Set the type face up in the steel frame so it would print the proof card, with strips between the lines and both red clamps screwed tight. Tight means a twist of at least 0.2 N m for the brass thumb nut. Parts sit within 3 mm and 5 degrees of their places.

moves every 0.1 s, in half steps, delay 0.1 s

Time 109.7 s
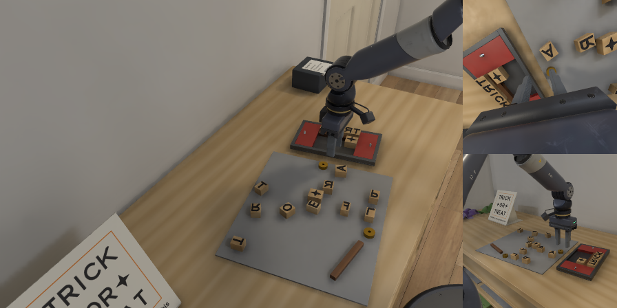C539 R554670460500600501444500417039e608555425

R435500417498518501500
R435500417498518501500
R435500417500520500500
R436500419500520500500
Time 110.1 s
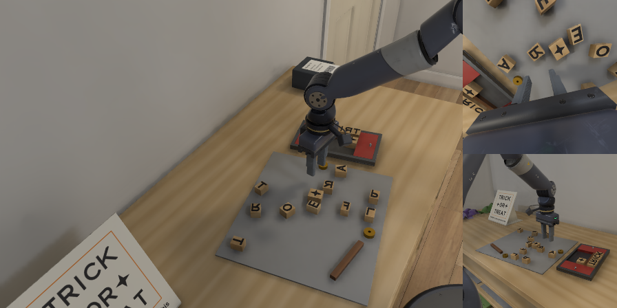C539 R538670440500600500431500428039e598559413

R436498421499518503504
R440500424499516503500
R453504436500514500497
R470512460500510500500
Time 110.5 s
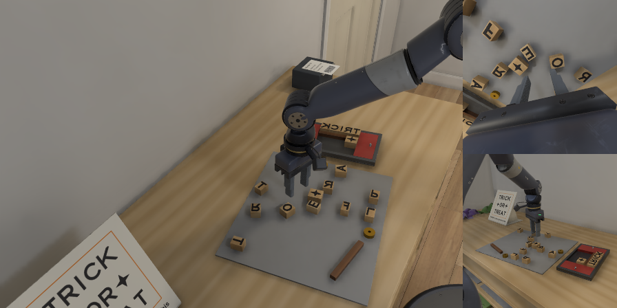C539 R525670424500600500423500437043e592563407

R486512480
R495506493
R502502499
hold
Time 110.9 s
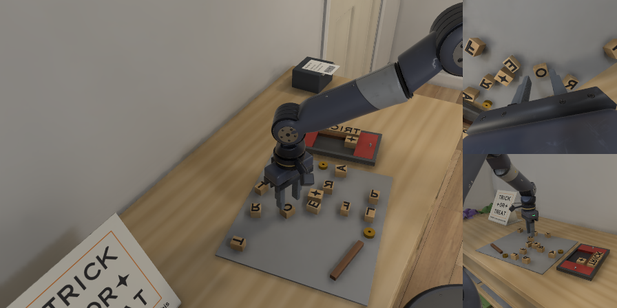C539 R520672418500600500420500440040e589566404

hold
hold
R500508500
R499520498
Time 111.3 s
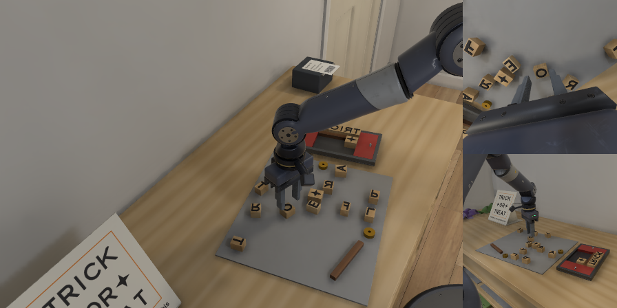C539 R520673418500600500420500440040e589566404

R501524497
R502520499
R502512499
R502504499
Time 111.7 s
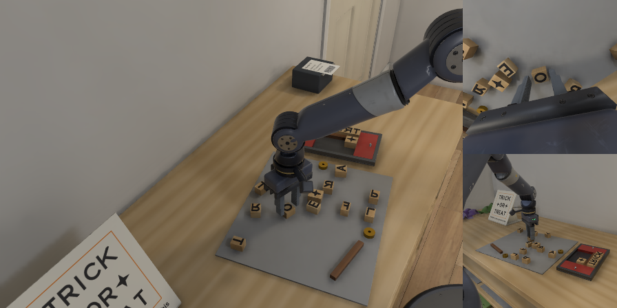C539 R520678418500600500420500440040e587569404

R502500499
R503500501500498500480
hold
hold
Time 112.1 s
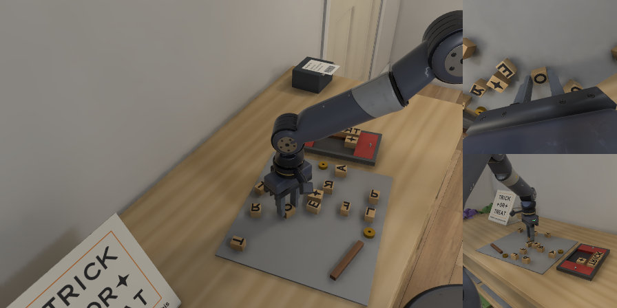C539 R520679418500600500420500439030e587570404

hold
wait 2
R502476499
R504456505
R517450523500496500500
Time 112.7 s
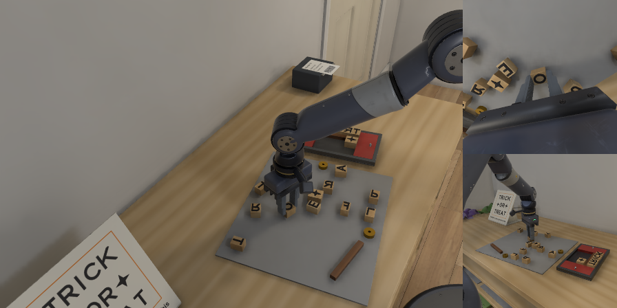C539 R520677418500600500420500439029e588569404

R535454547500490500500
R551470568498484501500
R560490582500482500500
R562498586500482500500
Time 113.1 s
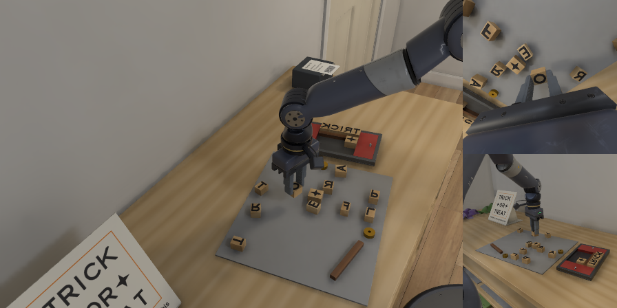C539 R526668428500600500425500434029e594561408

R561498588500480500500
R564498591500480500500
R564498591502480499500
R564498591502480499500
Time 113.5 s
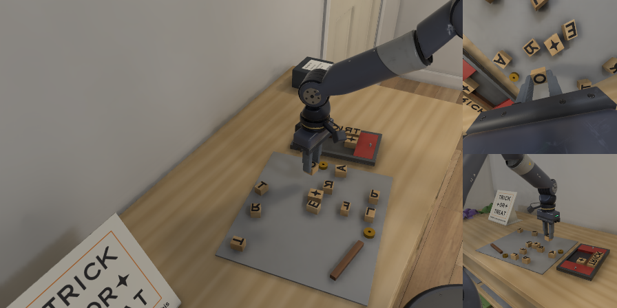C539 R540668447500600499435499424029e601558418

R565498589500482500500
R564498587500482500500
R562500586502480499500
R559502585502482499500
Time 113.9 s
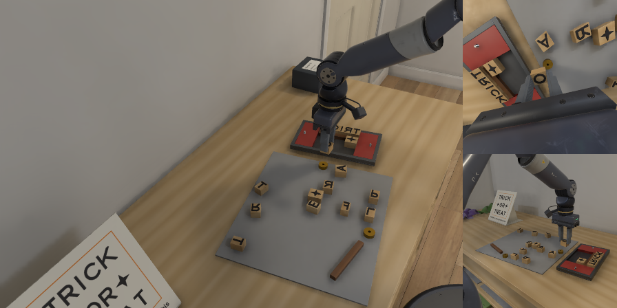C539 R555668469500600500449499414029e609557431

R553504574500484500500
R540510551500488500500
R525516531502494499500
R511512513502498499500
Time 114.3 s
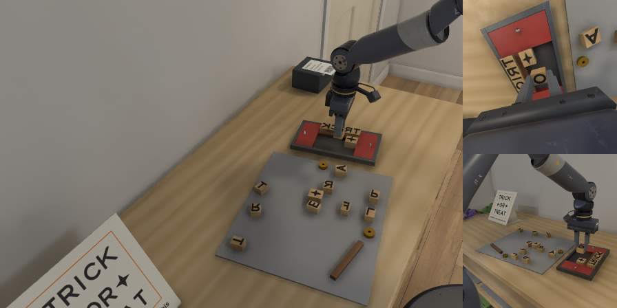C539 R564669483500600499458499409029e613559437

R503506503
R502500499
hold
hold
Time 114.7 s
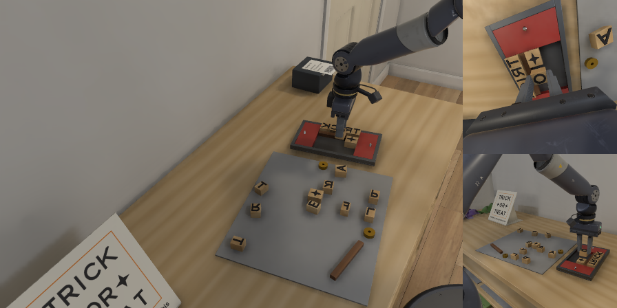C539 R566671485500600500459500409029e613560438

hold
R501508497
R501518497
R501528497
R504528499
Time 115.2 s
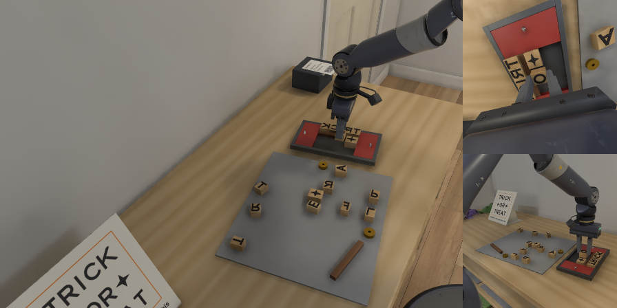C539 R566674485500600500459500409029e612562439

R506520500
R507510502
R509504501
R509500501
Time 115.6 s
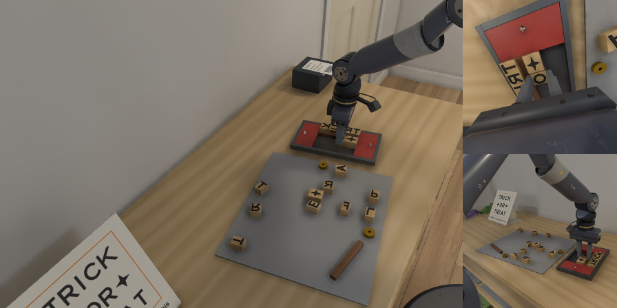C539 R566678485500600500459500409029e611563440

hold
R504500499
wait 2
R504500499499498498515
R504500499499500498506
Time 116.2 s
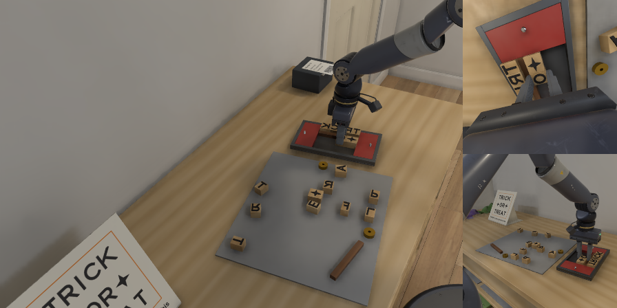C539 R567678485500600500459500409029e611563440

R502498499500500500500
R502498499
R502488499
R502468499
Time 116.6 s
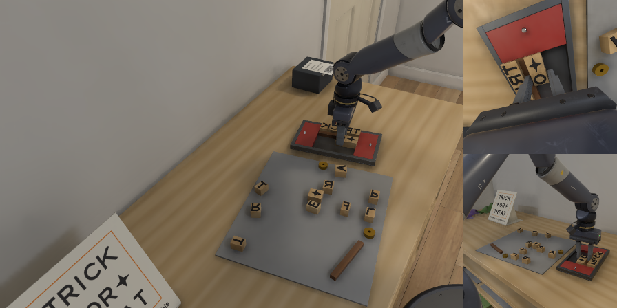C539 R567678485500600500460500408035e612563440

R488458485500498500500
R463460463500496500500
R442470443500492500504
R431484430500490500500
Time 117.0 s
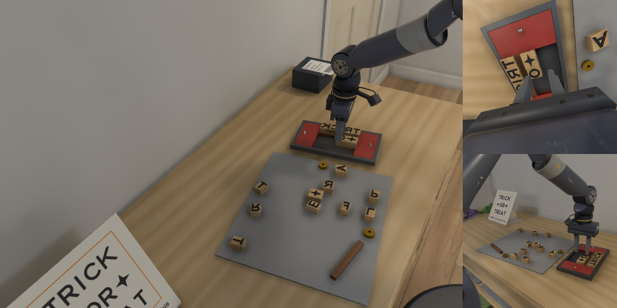C539 R563671481500600500461500408035e611560436

R427496425500490500500
R425500424500490500500
R427500425498490501500
R427498425499490503500
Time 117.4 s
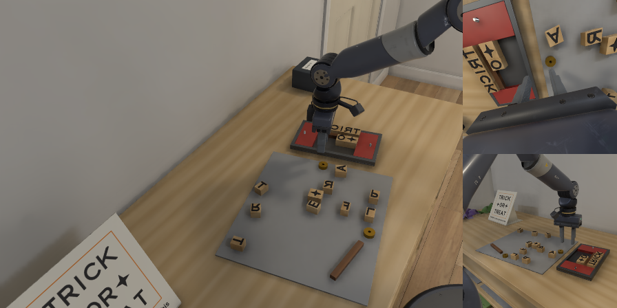C539 R547669465501600500468501405039e604561428

R428498427501490502500
R427498425500490500500
R425498425498490501500
R425498425499490503500
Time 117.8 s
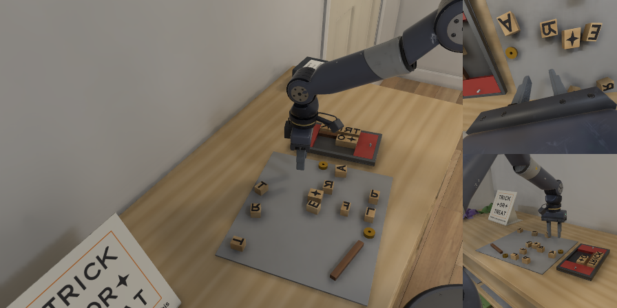C539 R530669449501600500476501403039e595565419

R425498425501490502500
R425498425500490500500
R431500430498490501504
R436502432499490503500
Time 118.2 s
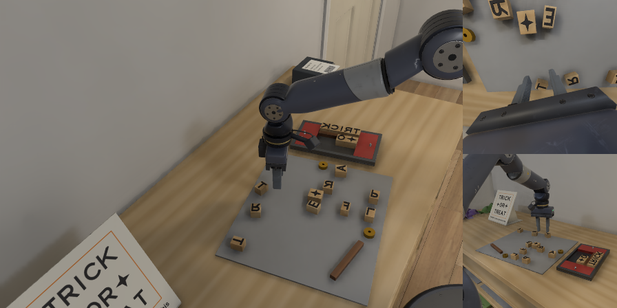C539 R511669430501600500484500401039e584577409

R447504445501492502500
R465512464501494502497
R482514479
R495506493
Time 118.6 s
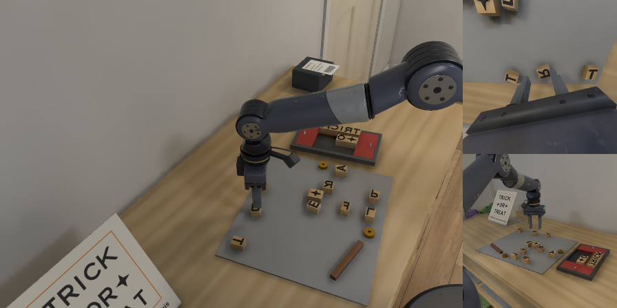C539 R501671420500600500489500401042e580584405

hold
R503498501
hold
hold
R502510499
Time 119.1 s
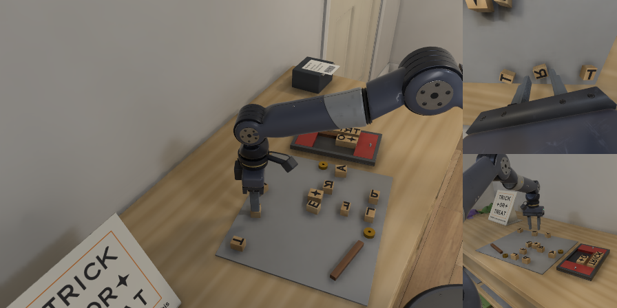C539 R501672419500600500490500401040e579585404

R502520499
R500524500
R500520500
R502514499
